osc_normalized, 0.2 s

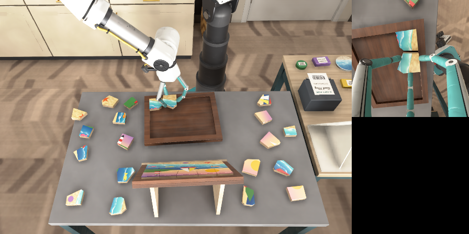R 177 -362 868, 0 0 -100, -40 92 0, 49, tips 0 -32 199, 27 16 199, -26 15 199. Base. Camera 767 -687 1734, -48 29 -83, 53 85 -2

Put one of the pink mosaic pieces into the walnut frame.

[-0.001, -0.010, -0.013, 0.000, 0.000, 0.000, 0.60, 0.000, 0.000, 0.000, 0.000, 0.000, 0.000, 0.000, 0.000, 0.000, 0.000, 0.000, 0.000]
